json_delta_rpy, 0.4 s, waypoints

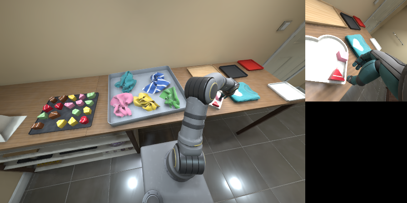R 390 -428 119, 3 -2 -100, 32 -95 3, 28, tips 12 19 104, 18 60 105, 3 59 105. Base. Head -10 52. Camera 14 145 676, 61 -11 -79, -17 -98 0

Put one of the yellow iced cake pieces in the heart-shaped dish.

{"arm": {"position": {"x": 5.2, "y": 116.5, "z": 6.8}, "rotation": {"roll": -0.1, "pitch": 0.5, "yaw": 18.2}, "grip": 0.38, "thumb": {"thumb_x": 0.0, "thumb_y": -1.0, "thumb_z": 0.0}, "index": {"index_x": 0.0, "index_y": 2.0, "index_z": 0.0}, "middle": {"middle_x": 0.0, "middle_y": 2.2, "middle_z": 0.0}}, "base": {"forward": 0.0, "left": -0.1, "turn_left": 0.0}}
